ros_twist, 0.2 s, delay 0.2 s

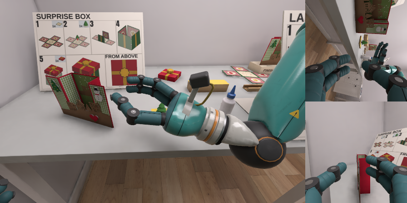R 410 -80 132, 71 68 20, 69 -72 2, 34, tips 0 -26 146, 12 25 147, -12 25 147. L 338 130 51, 38 -90 -22, 8 -21 97, 20, tips 0 19 146, 12 -18 147, -12 -18 147. Base. Head -24 34. Camera 189 -36 257, 76 -34 -56, -41 -91 0

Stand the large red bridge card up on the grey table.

right_twist: {linear: {x: -0.063, y: -0.033, z: 0.026}, angular: {x: 0.00, y: 0.00, z: 0.00}}
right_gripper: {position: 0.034}
right_thumb: {thumb_x: 0.000, thumb_y: 0.000, thumb_z: 0.000}
right_index: {index_x: 0.000, index_y: 0.000, index_z: 0.000}
right_middle: {middle_x: 0.000, middle_y: 0.000, middle_z: 0.000}
left_twist: {linear: {x: 0.000, y: 0.000, z: 0.000}, angular: {x: 0.00, y: 0.00, z: 0.00}}
left_gripper: {position: 0.020}
left_thumb: {thumb_x: 0.000, thumb_y: 0.000, thumb_z: 0.000}
left_index: {index_x: 0.000, index_y: 0.000, index_z: 0.000}
left_middle: {middle_x: 0.000, middle_y: 0.000, middle_z: 0.000}
cmd_vel: {linear: {x: 0.000, y: 0.000}, angular: {z: 0.00}}
head: {pan: 0.00, tilt: 0.00}
